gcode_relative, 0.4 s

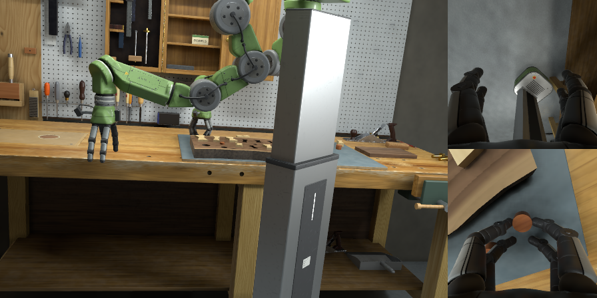R 636 -279 904, 0 -1 -100, 92 39 0, 29, tips 18 -22 147, 18 23 147, -18 18 146, -18 -19 146. L 310 479 983, -1 0 -100, 65 -76 0, 126, tips 18 74 147, 18 -74 147, -18 -74 147, -18 74 147. Base. Camera -830 1227 1315, 64 -74 -22, -74 -67 8

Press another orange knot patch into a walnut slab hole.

T1 G91 G1 X-0.3 Y0.2 Z15.4 A0.0 B0.0 C0.0 S11.9
T1 M100 (thumb) 0.0 5.0 -0.6
T1 M100 (index) 0.0 -5.6 -1.5
T1 M100 (middle) 0.0 -4.6 -2.0
T1 M100 (ring) 0.0 4.5 -1.0
